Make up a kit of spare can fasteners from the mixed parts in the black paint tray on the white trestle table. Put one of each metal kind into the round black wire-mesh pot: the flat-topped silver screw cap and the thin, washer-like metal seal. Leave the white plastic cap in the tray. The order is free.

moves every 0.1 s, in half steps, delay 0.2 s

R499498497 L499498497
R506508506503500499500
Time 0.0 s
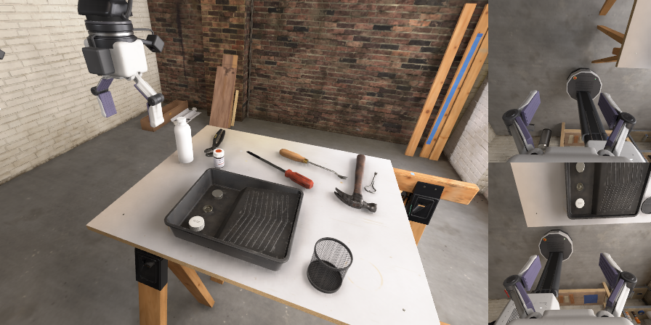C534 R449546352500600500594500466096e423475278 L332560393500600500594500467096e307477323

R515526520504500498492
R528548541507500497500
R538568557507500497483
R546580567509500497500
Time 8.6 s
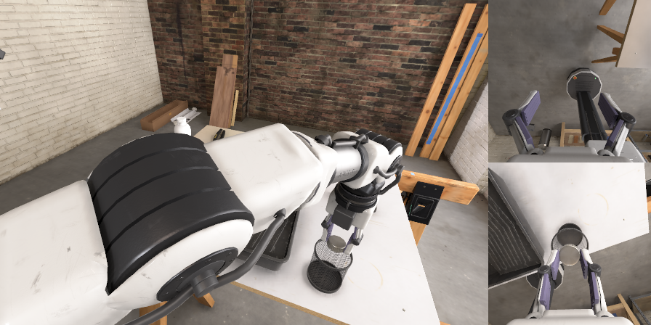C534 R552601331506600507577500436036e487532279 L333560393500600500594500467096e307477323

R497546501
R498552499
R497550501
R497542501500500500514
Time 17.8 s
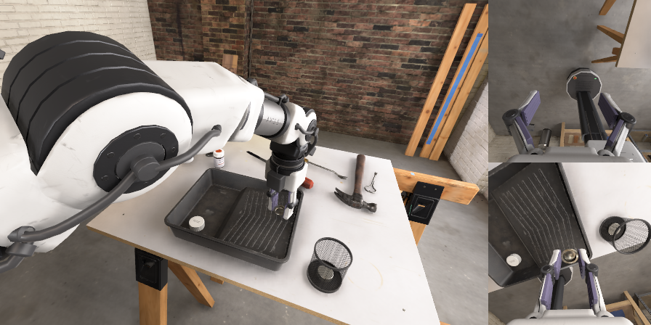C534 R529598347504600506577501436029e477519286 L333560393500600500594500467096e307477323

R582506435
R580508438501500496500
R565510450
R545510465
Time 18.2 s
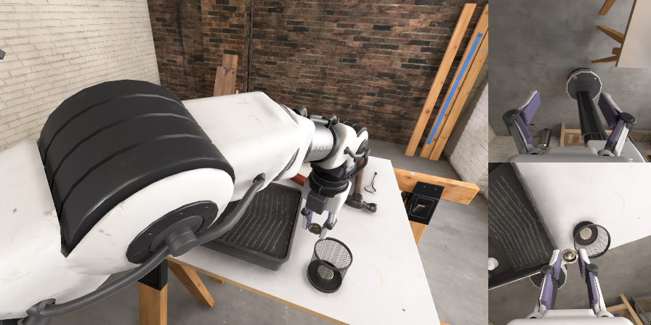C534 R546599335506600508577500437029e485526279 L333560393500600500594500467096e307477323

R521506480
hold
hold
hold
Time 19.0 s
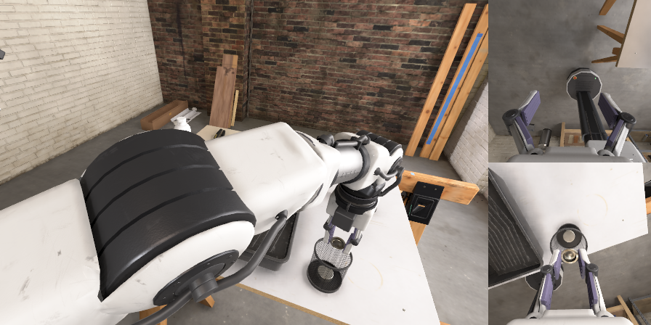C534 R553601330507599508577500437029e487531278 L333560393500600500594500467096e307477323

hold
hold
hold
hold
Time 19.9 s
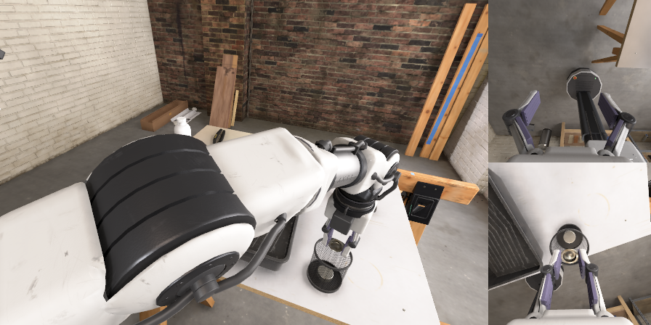C534 R553606331506600507577500436029e488535280 L332560393500600500594500467096e307477323

R499574504
R497560501
R496544499501500498514
R495522497503502499504
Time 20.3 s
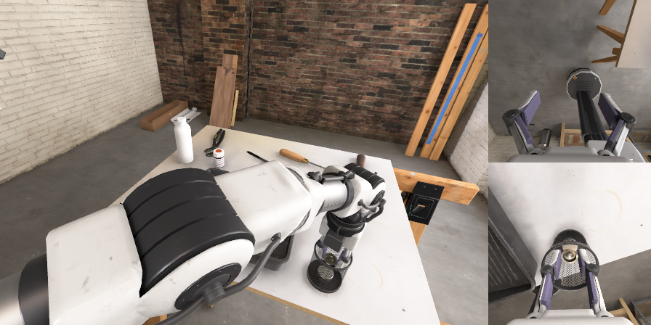C534 R553621332506600507577500437029e488546284 L333560393500600500594500467096e307477323

R495510497
R496502495500500500500
R497498498
hold
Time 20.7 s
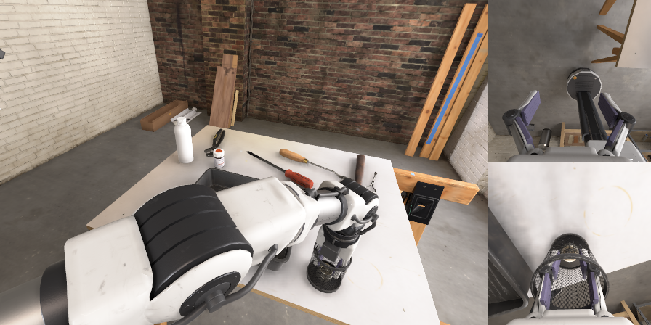C534 R553626332506599508577500436033e488548284 L332560393500600500594500467096e307477323

hold
hold
hold
hold
hold
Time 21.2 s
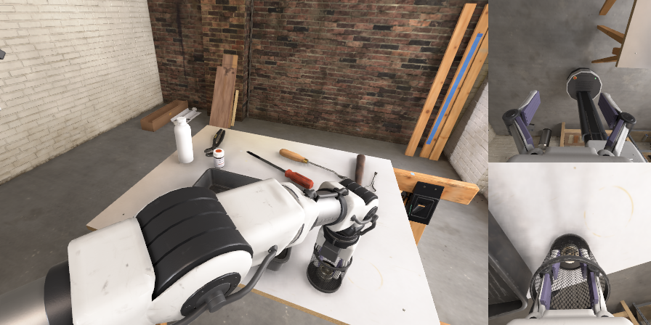C534 R554626332506599508577500436033e488548284 L333560393500600500594500467096e307477323

hold
hold
R493496496
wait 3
R495496497500500500495
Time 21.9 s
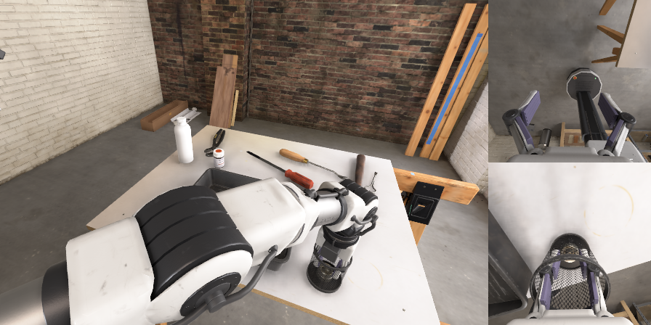C534 R553626332506599508577500436033e488548284 L333560393500600500594500467096e307477323

hold
hold
hold
R495484497
R493464496
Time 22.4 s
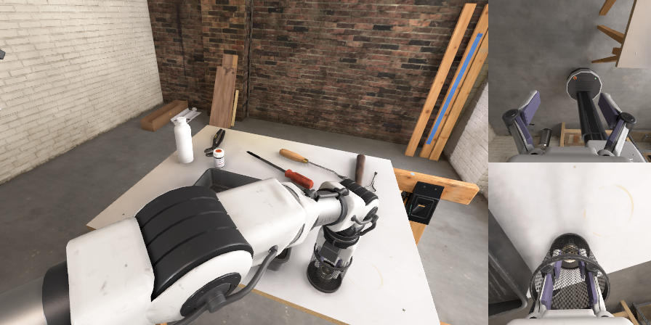C534 R553626332506600508577500436028e488548284 L333560393500600500594500467096e307477323

R492442494
R490428491
R488416489
R488410489
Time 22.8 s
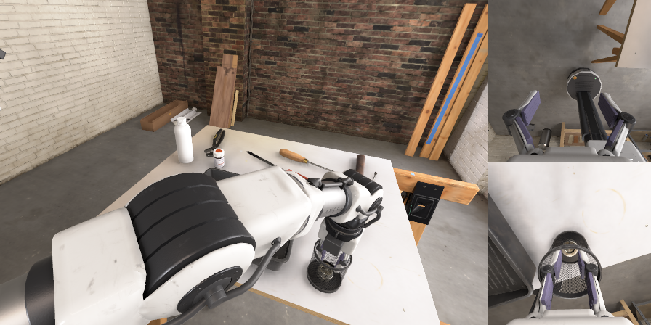C534 R553617332506599508577500436028e488540282 L333560393500600500594500467096e307477323

R488404489
R485396487
R480394487500500500540
R477394487500500500540
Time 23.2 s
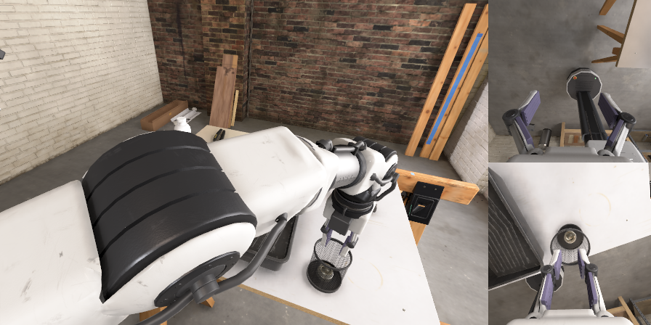C534 R551598330507599508577500436028e487527277 L333560393500600500594500467096e307477323

R477408487498500499540
R481430489497500501540
R486458493499500502526
R492480497
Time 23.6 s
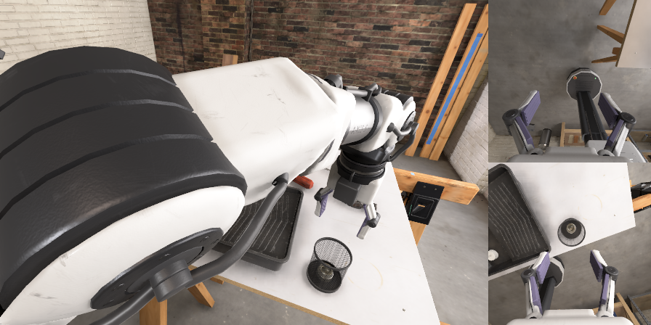C534 R548580328507599508577500436083e485517271 L332560393500600500594500467096e307477323

hold
hold
hold
hold
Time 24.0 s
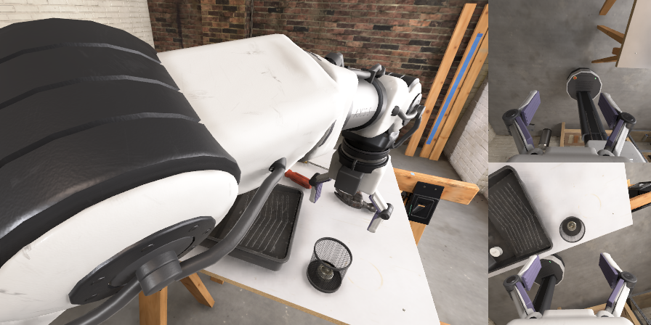C534 R548578328506599508577500437096e484516271 L333560393500600500594500467096e307477323

hold
R495498497
hold
hold
hold
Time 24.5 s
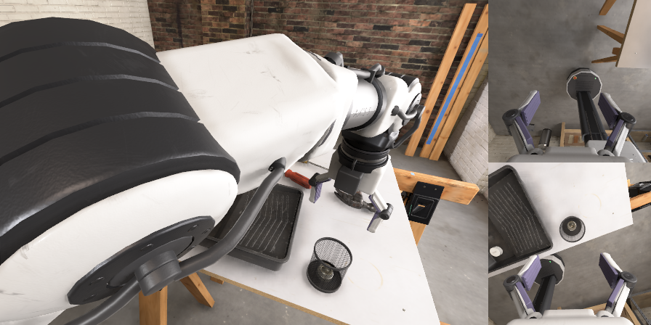C534 R547578328506599508577500437096e484516271 L333560393500600500594500467096e307477323

hold
hold
hold
hold
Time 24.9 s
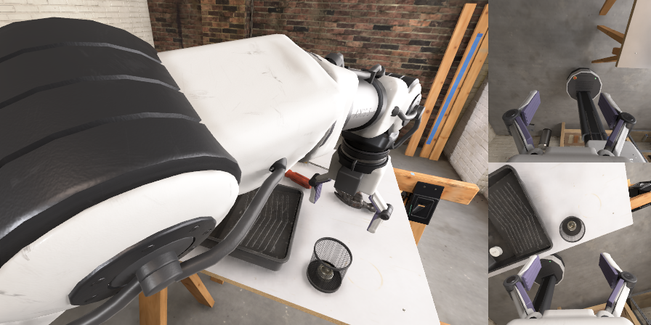C534 R547578328506599508577500437096e484516271 L333560393500600500594500467096e307477323

hold
hold
hold
hold
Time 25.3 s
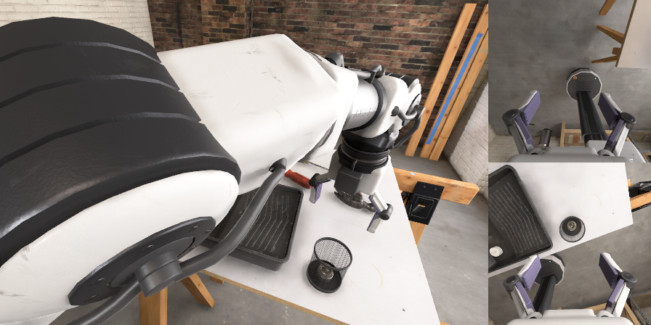C534 R547578328506599508577500437096e484516271 L333560393500600500594500467096e307477323

done
